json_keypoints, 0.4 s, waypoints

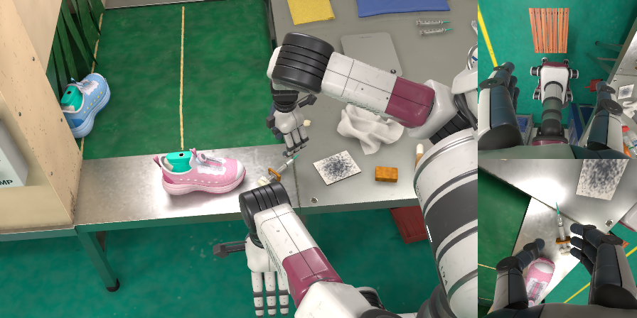R 376 -497 109, 0 0 -100, -55 84 0, 41, tips 0 -30 145, 23 29 146, 0 29 146, -23 29 146. L 460 -5 310, 0 0 -100, 0 -100 0, 126, tips 0 76 145, 23 -74 147, 0 -74 147, -23 -74 147. Camera 483 502 1322, 2 -62 -79, -100 5 -6
{"right": {"points": [376.5, -496.8, 228.6, 393.0, -522.4, 108.5, 359.6, -471.0, 108.7], "thumb": [0.0, -30.2, 144.5], "index": [23.0, 28.9, 146.3], "middle": [0.0, 28.9, 146.3], "ring": [-23.0, 28.9, 146.3]}, "left": {"points": [460.4, -4.7, 430.4, 460.6, -77.7, 310.4, 460.4, 68.4, 310.4], "thumb": [0.0, 75.7, 144.9], "index": [23.0, -74.1, 146.5], "middle": [0.0, -74.1, 146.5], "ring": [-23.0, -74.1, 146.5]}}

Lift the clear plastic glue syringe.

{"right": {"points": [378.6, -489.2, 209.8, 397.5, -513.4, 89.8, 359.3, -464.7, 89.9], "thumb": [0.0, -30.4, 144.6], "index": [23.0, 29.3, 146.2], "middle": [0.0, 29.3, 146.2], "ring": [-23.0, 29.3, 146.2]}, "left": {"points": [460.4, -4.6, 430.4, 460.6, -77.7, 310.4, 460.5, 68.4, 310.4]}}
